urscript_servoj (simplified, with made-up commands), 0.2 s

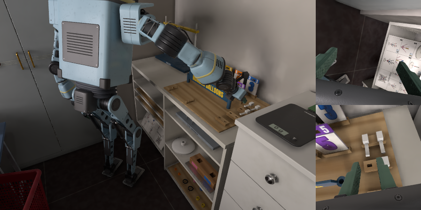R joints 103 134 -126 93 -41 10 125, 102 -773 874, 60 -38 -71, -54 -84 0, 30. L joints 1 26 -48 46 -137 -22 -115, 132 298 441, 55 -22 -80, 66 -48 58, 110. Torso joints 474. Base. Camera -882 -819 1435, 74 39 -55, 45 -89 -3
right: servoj([1.8055, 2.3427, -2.1918, 1.6174, -0.7168, 0.1753, 2.1891])
right: rq_move(186)
left: servoj([0.0129, 0.4478, -0.8362, 0.8016, -2.3904, -0.3763, -2.0017])
left: rq_move(0)
set_torso([0.474])
set_base([0.000, 0.000, 0.0000])

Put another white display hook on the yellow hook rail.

right: servoj([1.9289, 2.3662, -2.2148, 1.5122, -0.8031, 0.2625, 2.1921])
left: servoj([0.0081, 0.4525, -0.8256, 0.8191, -2.3876, -0.3687, -2.0120])
set_torso([0.472])
set_base([0.000, 0.000, 0.0001])
